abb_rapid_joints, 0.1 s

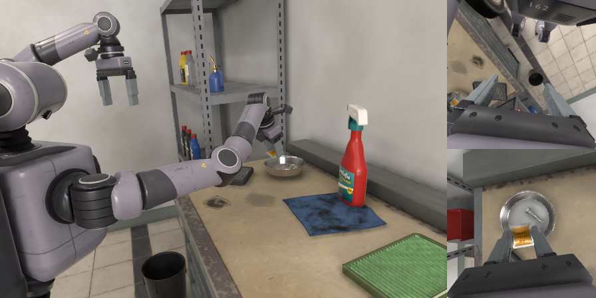R joints 85 32 -43 45 -134 89 39, 668 -425 97, 46 -10 -88, -57 -79 -21, 44. L joints 155 -17 -122 42 -14 110 -126, 336 -63 325, 0 0 -100, 0 100 0, 94. Torso joints 288. Camera -317 -740 421, 85 45 -29, 45 -89 -8
T_ROB_R: MoveAbsJ [85.4,32.3,-42.9,45.3,-133.8,89.4,39.1], vmax, fine, tool0;
T_ROB_R: g_MoveTo 44.3;
T_ROB_L: MoveAbsJ [155.2,-16.9,-121.7,42.5,-13.5,109.8,-125.7], vmax, fine, tool0;
T_ROB_L: g_MoveTo 94.0;
Set_torso [288.3];

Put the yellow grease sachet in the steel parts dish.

T_ROB_R: MoveAbsJ [89.9,25.9,-44.9,31.8,-137.5,83.5,41.4], vmax, fine, tool0;
T_ROB_R: g_MoveTo 39.3;
